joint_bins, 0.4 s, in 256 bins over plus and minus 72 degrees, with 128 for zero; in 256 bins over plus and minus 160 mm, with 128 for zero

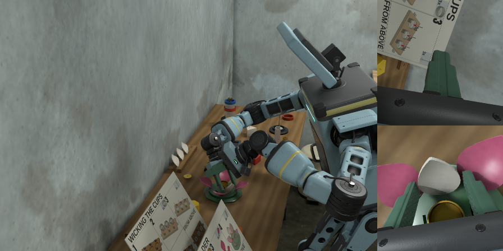R joints 79 26 -78 78 -75 74 -80, 455 -44 60, -36 53 -77, 84 55 -2, 57. L joints 92 75 -63 127 -128 64 -37, 531 333 341, 82 -8 -57, 57 -4 82, 0. Torso joints 472. Base. Camera 516 1651 1096, 6 -91 -40, -100 -5 -2

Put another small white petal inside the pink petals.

133 133 131 130 130 132 133 133 128 128 128 128 128 128 128 0 128 128 128 128
